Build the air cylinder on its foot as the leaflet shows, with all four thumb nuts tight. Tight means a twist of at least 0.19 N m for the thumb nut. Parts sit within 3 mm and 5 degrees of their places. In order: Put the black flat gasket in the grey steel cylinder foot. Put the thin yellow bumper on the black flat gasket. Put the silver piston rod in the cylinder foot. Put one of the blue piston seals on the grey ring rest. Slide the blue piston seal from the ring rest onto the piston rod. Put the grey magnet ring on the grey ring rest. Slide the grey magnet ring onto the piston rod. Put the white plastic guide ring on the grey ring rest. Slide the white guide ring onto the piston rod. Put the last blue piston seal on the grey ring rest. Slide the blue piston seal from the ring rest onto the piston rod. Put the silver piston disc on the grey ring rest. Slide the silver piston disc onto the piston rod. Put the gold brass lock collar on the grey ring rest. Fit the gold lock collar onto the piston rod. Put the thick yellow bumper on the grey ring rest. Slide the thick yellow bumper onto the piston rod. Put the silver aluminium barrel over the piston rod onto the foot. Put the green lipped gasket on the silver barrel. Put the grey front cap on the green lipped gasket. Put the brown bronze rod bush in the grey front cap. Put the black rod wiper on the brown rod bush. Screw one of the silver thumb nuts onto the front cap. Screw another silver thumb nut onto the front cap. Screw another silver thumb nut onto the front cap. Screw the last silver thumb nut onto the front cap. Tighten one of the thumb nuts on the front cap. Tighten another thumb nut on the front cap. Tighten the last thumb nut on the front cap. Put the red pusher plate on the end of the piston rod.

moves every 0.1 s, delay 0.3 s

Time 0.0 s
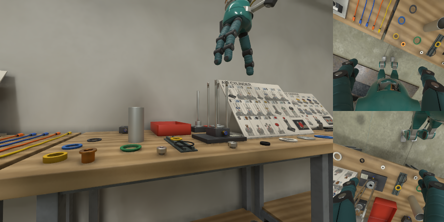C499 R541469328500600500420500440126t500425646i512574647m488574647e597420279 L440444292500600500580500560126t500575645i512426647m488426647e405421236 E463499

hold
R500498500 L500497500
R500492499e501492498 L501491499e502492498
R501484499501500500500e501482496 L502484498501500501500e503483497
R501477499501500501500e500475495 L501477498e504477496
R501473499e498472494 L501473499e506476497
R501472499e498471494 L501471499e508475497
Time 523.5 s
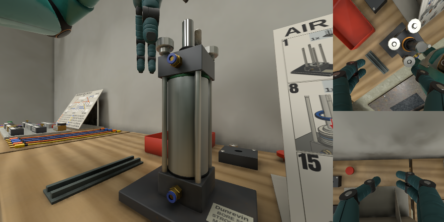C499 R621466285519594528583499444033t500474645i512524646m488524646e618448204 L491476299500600500519500402100t500559645i512442647m488442647e428440328 E534500

L489501500
L488500500t500496501
L488499503
L489500508t500495501
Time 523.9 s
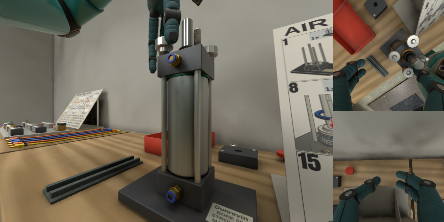C499 R621466285519594528583499444033t500474645i512524646m488524646e618448204 L493476301500600500520500402103t500562645i512442647m488442647e426440328 E534500

L491501511t500494501
L495501513t500493501
L501500514t500492501
L506500513
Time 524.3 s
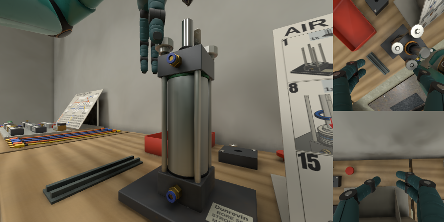C499 R621466285519594528583499444033t500474645i512524646m488524646e618448204 L488476303500600500519500402104t500563645i512442647m488442647e421442327 E534500

L511500511t500495500
L515500508
L514501505
L505501506t500503500
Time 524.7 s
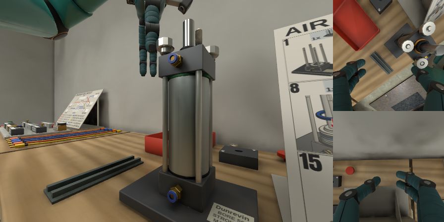C499 R621466285520594528583499444033t500474645i512524646m488524646e619448204 L488476308500600500518500402097t500556646i512442647m488442647e422443328 E534500

L495500507t500504500
L483500499t500504500
L476500487
L486500474e489495494
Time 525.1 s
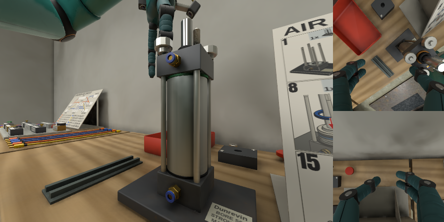C499 R621466285519594528583499444033t500474645i512524646m488524646e618448204 L492476311500600500519500402097t500556646i512442647m488442647e423443329 E534500

L503500468e510491500
L520500478e527491506
L529500493e532493507
L519500504e519499505
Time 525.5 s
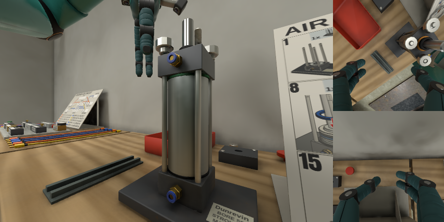C499 R621466285519594528583499444033t500474645i512524646m488524646e619448204 L486476304501600500520500402099t500559646i512442647m488442647e420441327 E534500

L504500509e502502501
L494500505
L490500500
L489501500t500495501
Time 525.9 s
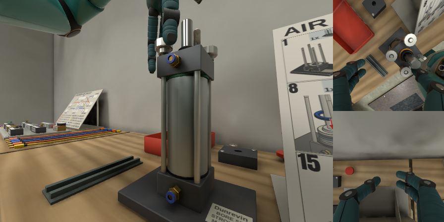C499 R621466285519594527583499444033t500474645i512524646m488524646e618448204 L494476301500600500520500402101t500560646i512442647m488442647e428440329 E534500

L489501503
L489500508t500494501
L491499511t500493501
L496499513t500492501
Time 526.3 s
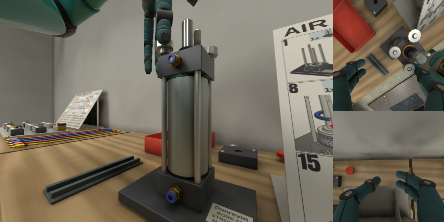C499 R621466285519594528583499444033t500474645i512524646m488524646e618448204 L491477301500600500520500402103t500563645i512442647m488442647e424441328 E534500

L501500514t500492501
L507500514t500492501
L511500512
L515500508
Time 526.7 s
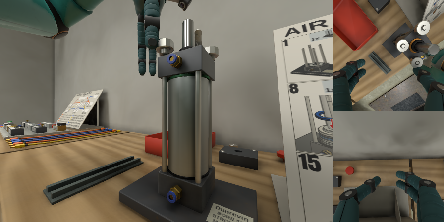C499 R621466285520594528583499444033t500474645i512524646m488524646e618448204 L488476305500600500519500402101t500560645i512442647m488442647e421442327 E534500

L513501503t500502500
L505501505t500504500
L497501509t500505499
L496500507
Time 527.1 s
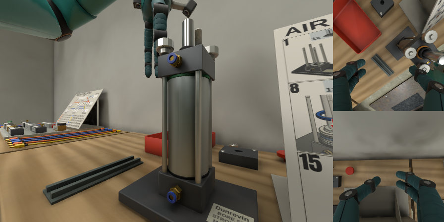C500 R621466285519594528583499444033t500474645i512524646m488524646e618448204 L492476309500600500519500402095t500554646i512442647m488442647e425443329 E534500

hold
hold
hold
hold
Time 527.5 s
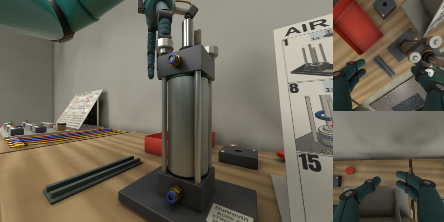C499 R621466285519594528583499444033t500474645i512524646m488524646e618448204 L492477312500600500520500402100t500559645i512442647m488442647e424443329 E534500

hold
L487500492
L476500482
L485500471
L503499466e513490500
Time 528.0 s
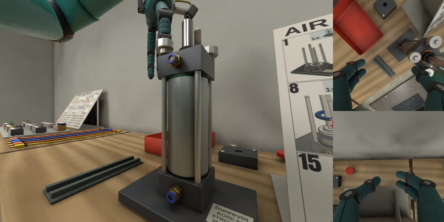C499 R621466285519594528583499444033t500474645i512524646m488524646e618448204 L491477312500600500519500402100t500559645i512442647m488442647e422443328 E534500

L522499477500501501500e529490506
L530500493e534493507
L520500505
L504500509
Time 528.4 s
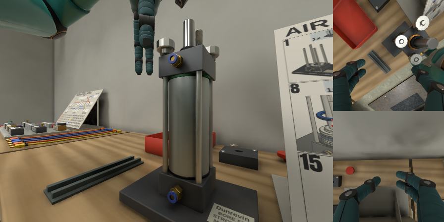C499 R621466285519594528583499444033t500474645i512524646m488524646e618448204 L488476300500600501519501402100t500559645i512442647m488442647e425440328 E534500

L492500506
L489499501
L488499501
L488500503t500497501
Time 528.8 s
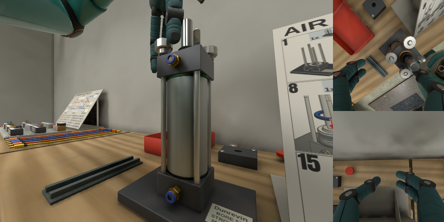C499 R621466285519594528583499444033t500474645i512524646m488524646e618448204 L494476301500600500519500402101t500560645i512442647m488442647e428440329 E534500

L490501507t500496501
L493501510
L497500512t500496501
L501500513t500495501
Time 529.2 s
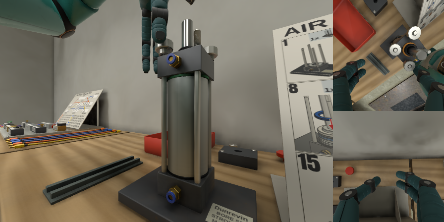C499 R621466285519594528583499444033t500474645i512524646m488524646e618448204 L489476302500600500519500402102t500561645i512442647m488442647e423441328 E534500

L506500513t500494501
L510500512t500494501
L515500507
L516501503
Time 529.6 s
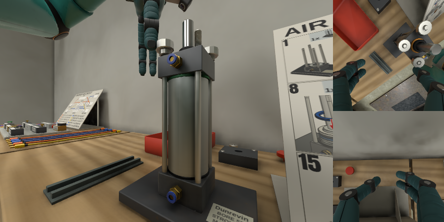C499 R621466285520594528583499444033t500474645i512524646m488524646e618448204 L488476306499600500518500402101t500560645i512442647m488442647e421443328 E534500

L508500505t500502500
L498499506t500504499
L484499497t500504499
L476500485t500503499e476497490
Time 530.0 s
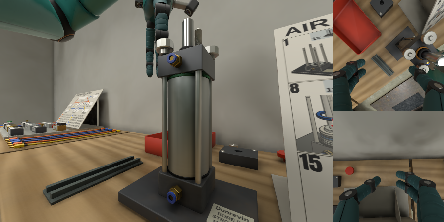C500 R621466285519594527583499444033t500474645i512524646m488524646e618448204 L492476309500600500518500402094t500554646i512442647m488442647e425443329 E534500

L486501473
L503501468
L522501478t500501500
L531500493
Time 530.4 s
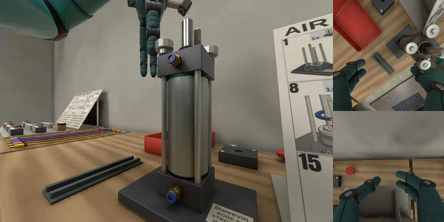C500 R621466285519594528583499444033t500474645i512524646m488524646e618448204 L486476306500600500519500402099t500558645i512442647m488442647e419442326 E534500

L521500505
L504501510
L493501506
L490500500
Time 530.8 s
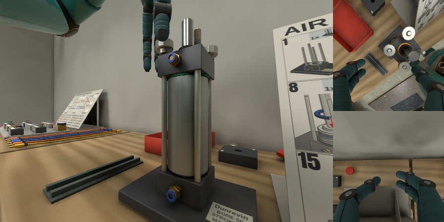C499 R621466285519594528583499444033t500474645i512524646m488524646e618448204 L494476299500600500519500402100t500559645i512442647m488442647e430440329 E534500

L489500500
L488500503
L489500507t500497501
L493500509
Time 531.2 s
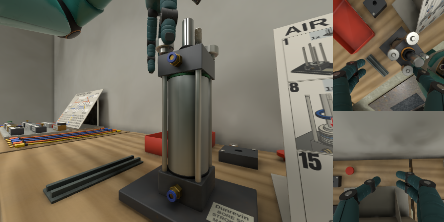C499 R621466285519594528583499444033t500474645i512524646m488524646e618448204 L492476301500600500519500402101t500561645i512442647m488442647e426441328 E534500

L498500511
L502500513t500495501e497500499
L507500514
L511500513t500494501
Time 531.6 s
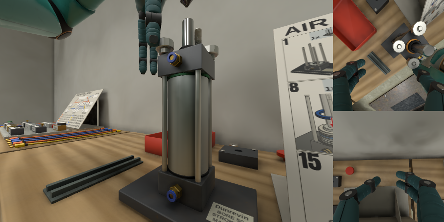C499 R621466285519594528583499444033t500474645i512524646m488524646e618448204 L488476303500600500518500402103t500562645i512442647m488442647e422442328 E534500

L515501509t500494500
L516501506t500495500
L512502507
L504503508t500501500
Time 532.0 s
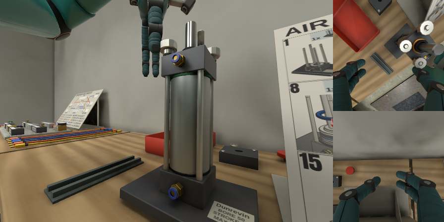C499 R621466285520594528583499444033t500474645i512524646m488524646e619448204 L490476308499600500517500401100t500559646i512442647m488442647e424443328 E534500

L488502500
L479501487t500501500
L486498475
L502497469e509491500
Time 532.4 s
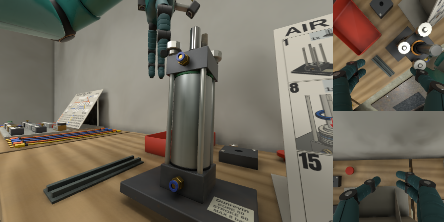C499 R621466285519594528583499444033t500474645i512524646m488524646e618448204 L491477311499600500517500401097t500557646i512442647m488442647e422443328 E534500

L521500478t500501500e527490505
L531500493
L520500505
L503499509t500501500
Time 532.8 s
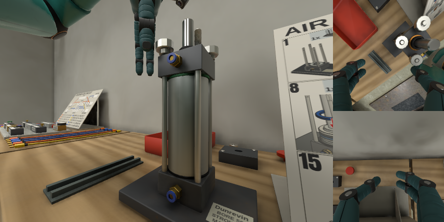C499 R621466285520594528583499444033t500474645i512524646m488524646e618448204 L488477300500600501519501402098t500558645i512442647m488442647e425440328 E534500

L492499505
L489500500
L488501500
L488501503
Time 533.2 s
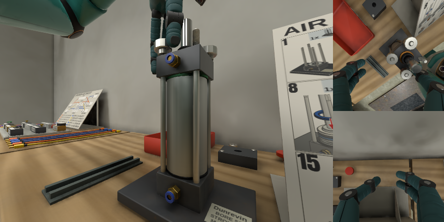C499 R621466285519594528583499444033t500474645i512524646m488524646e618448204 L494477301500600500519500402101t500560645i512442647m488442647e428441329 E534500

L489501507t500496501
L491501510t500495501
L496500512t500494501
L501500514t500493501
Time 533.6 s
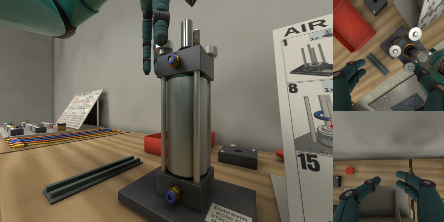C499 R621466285519594528583499444033t500474645i512524646m488524646e618448204 L490477302500600500519500402103t500562645i512442647m488442647e423442328 E534500

L506501513t500492501
L511501511
L516501507
L517501504
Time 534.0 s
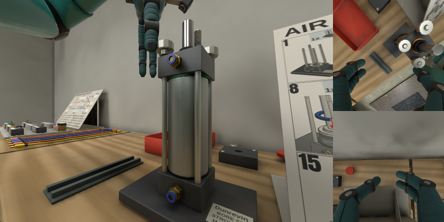C499 R621466285520594528583499444033t500474645i512524646m488524646e619448204 L488477306499600500518500402101t500560645i512442647m488442647e421443328 E534500

L508500506t500503500
L499499508t500504500
L496499506t500504500
Lt500504499
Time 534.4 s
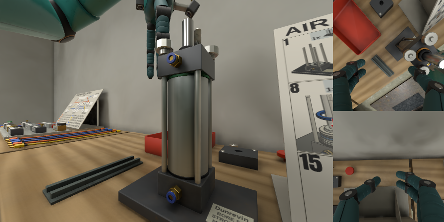C500 R621466285519594527583499444033t500474645i512524646m488524646e618448204 L493477309500600500518500402094t500553646i512442647m488442647e425443329 E534500

hold
hold
hold
hold
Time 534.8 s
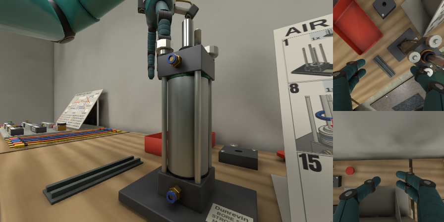C499 R621466285519594528583499444033t500474645i512524646m488524646e618448204 L492477311500600500519500402099t500558646i512442647m488442647e424444329 E534500

L486500493
L475500484500499500500e473496489
L485501472e488493493
L504502465
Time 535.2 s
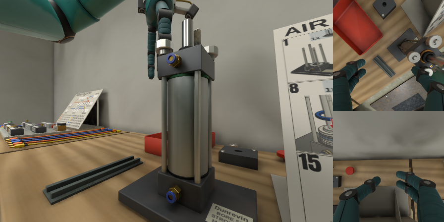C500 R621466285519594528583499444033t500474645i512524646m488524646e618448204 L490477310500600500519500402100t500559645i512442647m488442647e422444328 E534500

L522501476
L529499493
L519499505
L503499509
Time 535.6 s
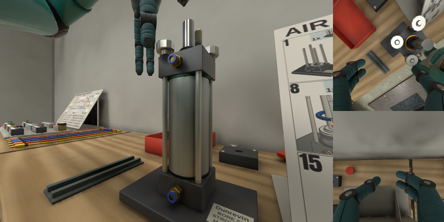C499 R621466285519594528583499444033t500474645i512524646m488524646e618448204 L490477299500600501520501402100t500559645i512442647m488442647e425441328 E534500

L493499505500500499500
L490499501
L489500501
L489501503t500498501
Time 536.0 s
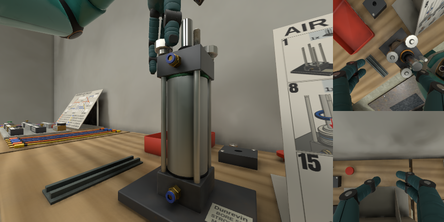C499 R621466285519594528583499444033t500474645i512524646m488524646e618448204 L493477301500600500520500402101t500560645i512442647m488442647e428441329 E534500

L490501507
L492500510t500497501
L497500513t500496501
L502500515
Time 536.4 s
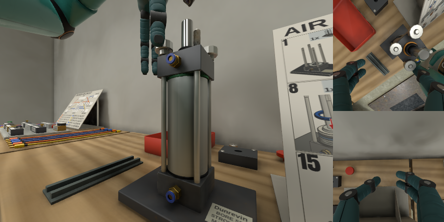C499 R621466285519594528583499444033t500474645i512524646m488524646e618448204 L489477302500600500519500402102t500561645i512442647m488442647e423442328 E534500

L507500514t500494501
L511499512t500494501e506498501
L515500508t500495500
L518501506
